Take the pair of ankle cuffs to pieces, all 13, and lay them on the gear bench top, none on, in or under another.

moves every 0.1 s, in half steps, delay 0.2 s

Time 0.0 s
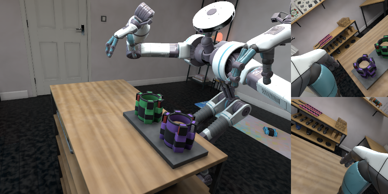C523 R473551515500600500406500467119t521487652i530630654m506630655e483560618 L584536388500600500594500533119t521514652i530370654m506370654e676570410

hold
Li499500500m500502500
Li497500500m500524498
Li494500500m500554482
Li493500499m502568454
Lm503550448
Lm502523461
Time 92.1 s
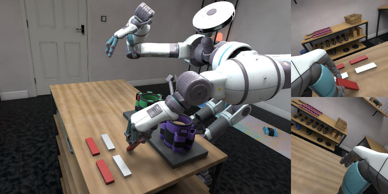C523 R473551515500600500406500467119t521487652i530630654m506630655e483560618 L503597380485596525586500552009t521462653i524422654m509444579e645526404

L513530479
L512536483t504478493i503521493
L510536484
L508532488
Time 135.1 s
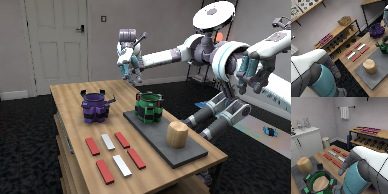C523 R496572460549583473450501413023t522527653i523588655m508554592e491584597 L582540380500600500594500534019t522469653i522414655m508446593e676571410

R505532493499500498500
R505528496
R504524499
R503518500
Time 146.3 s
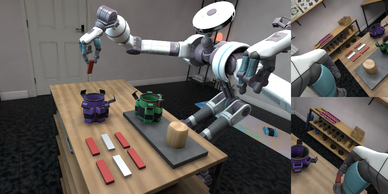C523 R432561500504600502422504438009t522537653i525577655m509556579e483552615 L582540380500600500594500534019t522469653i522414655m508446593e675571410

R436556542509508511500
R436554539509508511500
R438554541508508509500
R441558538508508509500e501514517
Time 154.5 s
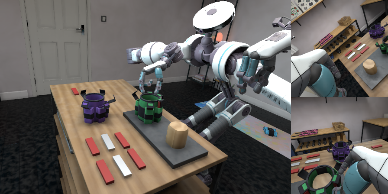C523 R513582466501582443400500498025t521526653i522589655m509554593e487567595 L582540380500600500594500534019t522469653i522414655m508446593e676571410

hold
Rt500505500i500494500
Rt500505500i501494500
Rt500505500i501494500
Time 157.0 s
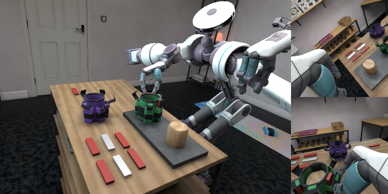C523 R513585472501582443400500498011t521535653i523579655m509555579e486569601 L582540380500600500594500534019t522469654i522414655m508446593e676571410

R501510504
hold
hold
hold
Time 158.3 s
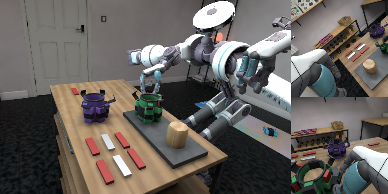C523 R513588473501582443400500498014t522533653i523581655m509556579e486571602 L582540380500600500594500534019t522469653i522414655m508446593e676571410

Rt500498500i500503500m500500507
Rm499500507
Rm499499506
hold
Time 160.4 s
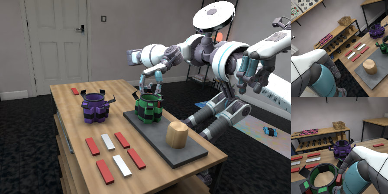C523 R513585464501582443400500498019t521530653i523586655m508554593e488569593 L582540380500600500594500534019t522469654i522414655m508446593e676571410

Rt500503500i501494500
Rt500503500i501494500
Rt500503500i501494500
Rt500504500i500499500
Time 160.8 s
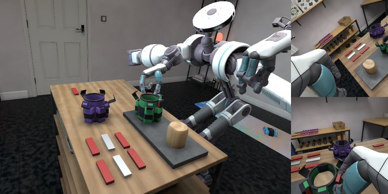C523 R513585464501582443400500498012t522534653i523579655m508554593e488569593 L582540380500600500594500534019t522469653i522414655m508446593e676571410

Rt500507498i501492497m500500498
R500500500t501515495i502483494m500500496
Rt502522493i504476491
Ri504477492m500500496
Rm500500496
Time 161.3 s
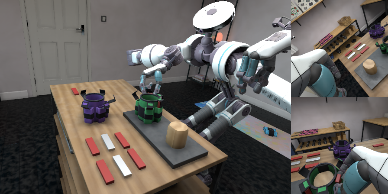C523 R513586464501582443400500498009t521536653i523577655m508554591e488569593 L582540380500600500594500534019t522469653i522414655m508446593e676571410

Rm500500496
Rm500500496
hold
R500498500m500500496
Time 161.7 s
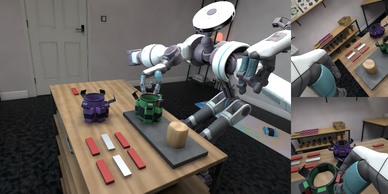C523 R513586464501582443400500498008t521536653i524576654m508554586e488569593 L582540380500600500594500534019t522469653i522414655m508446593e676571410

R500494500
R500486500m500500496e497486500
R498474501
R498462501t504522493m500501498
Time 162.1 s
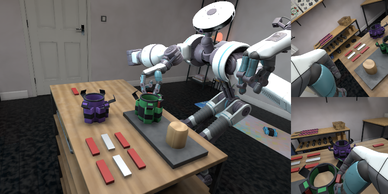C523 R513585464501582443400500498008t521536653i524576654m509554581e488568593 L582540380500600500594500534019t522469653i522414655m508446593e676571410

R498448501
R500438500e496462493
R500432500e495442494
R500428500e494416499
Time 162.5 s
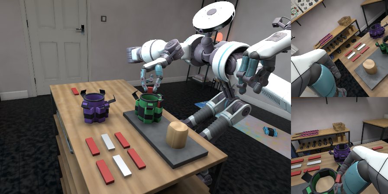C523 R513575464501582443400500498009t521537652i524577655m509555579e487563592 L582540380500600500594500534019t522469654i522414655m508446593e676571410

R500428500e497420503
R497432505501498502500
R480450516506496501500
R459466529510494502500e491472536
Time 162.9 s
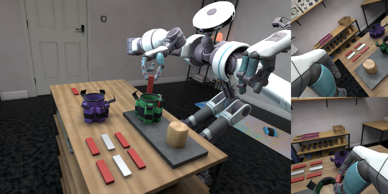C523 R513560464501582443400500498009t521537652i524577655m509555579e486548592 L582540380500600500594500534019t522469653i522414655m508446593e676571410

R436480539514490504500
R427490547518488506500
R421496552521486506500e491482567
R419498553521486506500
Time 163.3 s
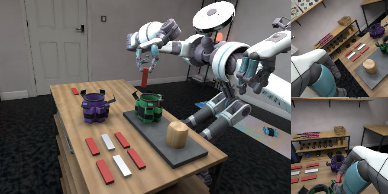C523 R502556472502587452400497491009t521537652i524577655m509555579e484544602 L582540380500600500594500534019t522469653i522414655m508446593e675571410

R418498552519486505500
R415498551519488505500e496486558
R415496551521488506500
R418496552521488506500
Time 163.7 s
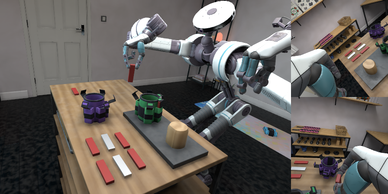C523 R485556483503594465402496481009t521537652i524577655m509555579e483541615 L582540380500600500594500534019t522469654i522414655m508446593e676571410

R421498552519486508500
R418500552519486508500
R418500549521488506500
R420500548521488506500
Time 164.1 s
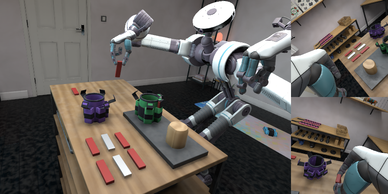C523 R467556495501598480405495471009t521537652i524577655m509555579e483539624 L582540380500600500594500534019t522469654i522414655m508446593e676571410

R424506547518488506500
R426514548518488506500
R427530547515490506500
R429544546514492504500
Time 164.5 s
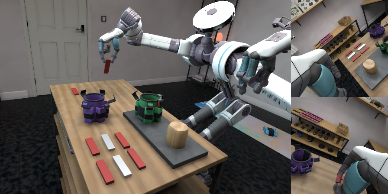C523 R451558506498600494408496462009t521537653i524577655m509555579e483538630 L582540380500600500594500534019t522469653i522414655m508446593e676571410

R433554542512492505500
R438556538512492505500e502518524
R436556539511492504500
R438556541511492504500
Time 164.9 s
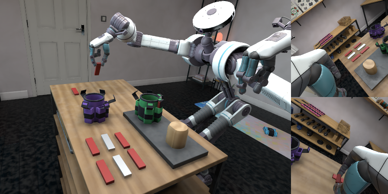C523 R437569515496600503410497456009t522537653i524577655m509555579e484543636 L582540380500600500594500534019t522469653i522414655m508446593e676571410

R438560541511494504500
R438556538511494504500e501516514
R446554532509494505500
R458552527508494504500
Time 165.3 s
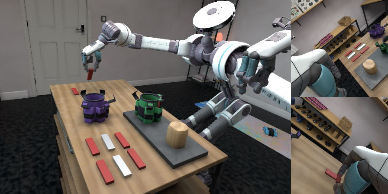C523 R423581524493599511413500451009t522537653i524577655m509555579e484547639 L582540380500600500594500534019t522469653i522414655m508446593e676571410

R477550516
R489548506
R502544496501500502500
R505536491e499512498
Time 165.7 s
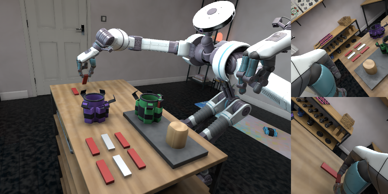C523 R417592528492599515414501449009t522537653i524577655m509555579e484552641 L582540380500600500594500534019t522469653i522414655m508446593e676571410

R512530483
R512528480
R512526477
R512530480
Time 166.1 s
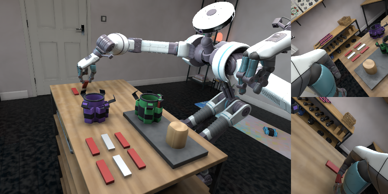C523 R419599525491598515414500449009t522537652i524577655m509555579e484555639 L582540380500600500594500534019t522469653i522414655m508446593e675571410

R512532483
R509530485
R505530488e501510494
R505530491
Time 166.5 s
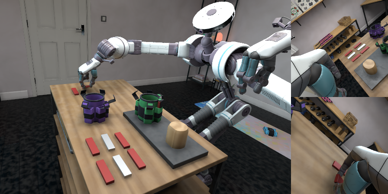C523 R421605521491598515414500449008t522537652i524576654m509555579e484558636 L582540380500600500594500534019t522469653i522414655m508446593e675571410

R505524493
R506518495
R503508497
hold
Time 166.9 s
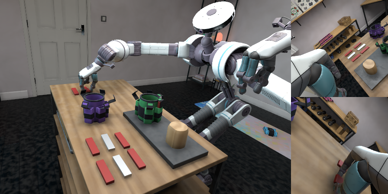C523 R422610519491598515414500449008t522537652i524576654m509555579e484560635 L582540380500600500594500534019t522469653i522414655m508446593e675571410

hold
Rt502511498i502489497
Rt500501500i500499500
Rt500499500i500501500
hold
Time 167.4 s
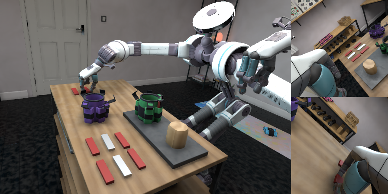C523 R422610519491598515414500449009t522536653i524576654m509555579e484560635 L582540380500600500594500534019t522469653i522414655m508446593e675571410

Rt500500499i500501500
Ri500502500
Rt500497500i499506500m500500501
Rt500495500i499510500m500499506
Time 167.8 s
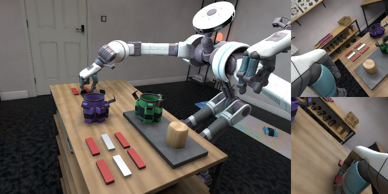C523 R422611519491598515414500449012t522534653i524577654m509555579e484560635 L582540380500600500594500534019t522469653i522414655m508446593e675571410

Rt500494500i499511500m500499505
Rt500497500i499509500m500499509
Rt500501501
Rm500500507
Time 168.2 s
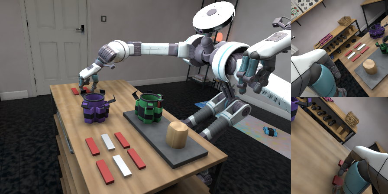C523 R422611519491598515414500449021t522529653i523586654m509554584e484560635 L582540380500600500594500534019t522469653i522414655m508446593e675571410

Rm500500503
Rt500503499i499502500m500501503
Rt501511498i501491499m500500499
Rt501519495i502482497m500500496
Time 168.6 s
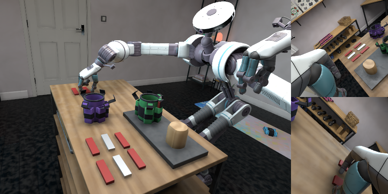C523 R422611519491598515414500449022t522530654i522590654m509554591e484560635 L582540380500600500594500534019t522469653i522414655m508446593e675571410

R500500500t501519495i503480496m500500497
R500492500t500507498i501492498m500500499
R502482499500498500500t500494501i500502501m500500503
R503466497500496503500t499487502i499507502
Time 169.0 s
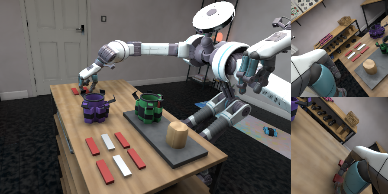C523 R422611519491598515414500449007t522540651i523581653m509554588e484560635 L582540380500600500594500534019t522469653i522414655m508446593e675571410

R509454495500492503500t499486502i499509502m500500503
R516442492501484504500t499491501i499506500m500501502e499468508
R528434487502478506500
R539430481502472509500m500500501
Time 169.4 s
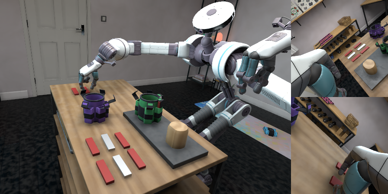C523 R423603519489598515417499445022t521528653i522588655m509554592e484556636 L582540380500600500594500534019t522469653i522414655m508446593e675571410

R551436477502468509500
R555440473503466510500e502470509
R561444470503466510500
R566446467502466509500
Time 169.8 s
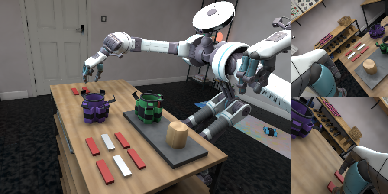C523 R432589514479597513430495429024t521527653i522589654m509554593e484550638 L582540380500600500594500534019t522469653i522414655m508446593e676571410

R567450465502466509500
R568450463502464509500
R568454460502464509500e500474490
R569460461502466509500
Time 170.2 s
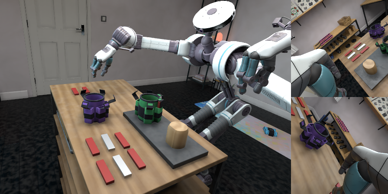C523 R443579508470595509448492415024t521527653i522589654m509554593e484546638 L582540380500600500594500534019t522469654i522414655m508446593e676571410

R572470462502468509500
R575480459502470509500
R575488456504470507500
R577494455504470507500e497490471
